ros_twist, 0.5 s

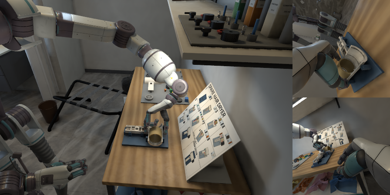R 383 3 67, 8 86 -50, 97 5 25, 6, tips 22 45 153, 30 71 155, 6 71 154. L 614 311 70, 20 -57 -80, 95 31 1, 50, tips 21 -9 153, 21 -106 155, 9 -54 93. Base. Camera 817 -338 728, -31 77 -56, 92 38 2

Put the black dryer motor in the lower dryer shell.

right_twist: {linear: {x: 0.000, y: 0.000, z: 0.000}, angular: {x: 0.00, y: 0.00, z: 0.00}}
right_gripper: {position: 0.006}
right_thumb: {thumb_x: 0.000, thumb_y: 0.000, thumb_z: 0.000}
right_index: {index_x: 0.000, index_y: 0.000, index_z: 0.000}
right_middle: {middle_x: 0.000, middle_y: 0.000, middle_z: 0.000}
left_twist: {linear: {x: -0.022, y: 0.092, z: 0.074}, angular: {x: 0.23, y: -0.06, z: -0.14}}
left_gripper: {position: 0.054}
left_thumb: {thumb_x: 0.000, thumb_y: 0.002, thumb_z: 0.000}
left_index: {index_x: 0.000, index_y: -0.005, index_z: 0.000}
left_middle: {middle_x: 0.000, middle_y: 0.000, middle_z: 0.000}
cmd_vel: {linear: {x: 0.000, y: 0.000}, angular: {z: 0.000}}
